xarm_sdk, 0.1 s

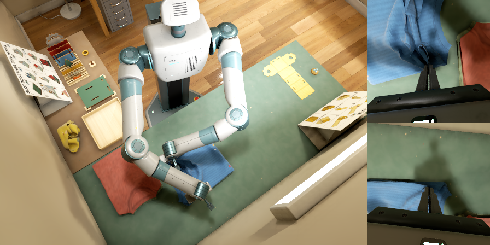R 728 -118 69, -1 0 -100, 20 -98 0, 4. L 511 -186 68, -1 1 -100, 21 -98 -1, 4. Base. Camera 805 -228 1452, -33 12 -94, 31 95 1
right.set_servo_cartesian([728.4, -117.8, 69.4, -179.9, 0.3, 11.8])
right.set_gripper_position(24)
left.set_servo_cartesian([511.0, -185.7, 67.8, -179.5, 0.4, 12.0])
left.set_gripper_position(29)
base.move(0.0, 0.0, 0.0)

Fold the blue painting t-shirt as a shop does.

right.set_servo_cartesian([734.5, -136.0, 52.0, -180.1, 0.2, 11.8])
right.set_gripper_position(14)
left.set_servo_cartesian([516.5, -205.1, 51.0, -179.9, 0.1, 12.0])
left.set_gripper_position(11)
